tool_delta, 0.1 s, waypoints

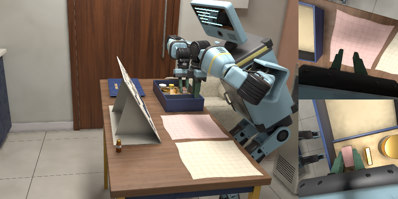R 224 544 1626, 6 94 -34, -98 0 -18, 25. L 233 448 1293, 0 100 0, 17 0 -98, 28. Base. Camera 589, 1 35 94, 100 -4 0

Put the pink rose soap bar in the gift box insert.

R499500502500499499475 L499500500500500500500 B500500500
